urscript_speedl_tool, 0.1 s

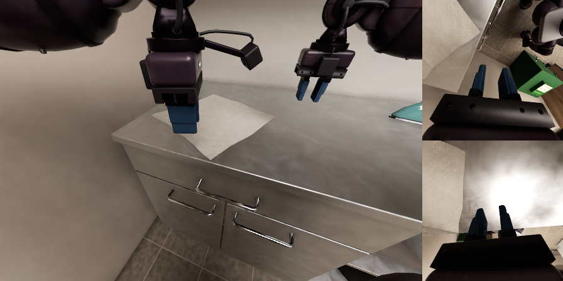R 262 137 376, 0 100 0, 95 -1 -30, 27. L -42 122 214, 0 100 0, -3 0 -100, 27. Camera 1165, 0 62 79, 100 0 0

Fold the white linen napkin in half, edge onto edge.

speedl(in_tool([0.087, -0.069, 0.061, -0.01, -0.04, 0.50]), a=5) # right
rq_move(183) # right
speedl(in_tool([0.046, -0.057, 0.068, 0.08, 0.04, -0.68]), a=5) # left
rq_move(181) # left
